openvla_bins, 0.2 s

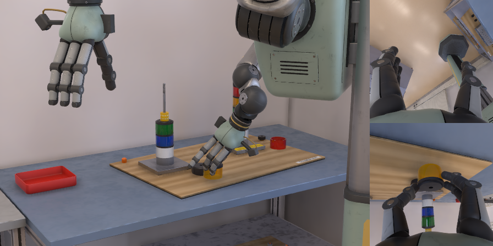R 83 117 1788, -44 76 47, -55 18 -81, 50, tips 0 -35 145, 23 28 146, 0 33 147, -23 88 140. L -169 -60 1086, 1 97 24, 40 -22 89, 126, tips 0 76 145, 23 -74 147, 0 -74 147, -23 -74 147. Base. Camera 608, 0 -97 -24

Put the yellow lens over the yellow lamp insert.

124 104 131 127 128 128 72 128 128 128 128 128 128 128 128 128 128 123 130 128 128 128 128 128 128 255 128 128 128 128 128 128 128 128 128 128 128 128 128 128 128
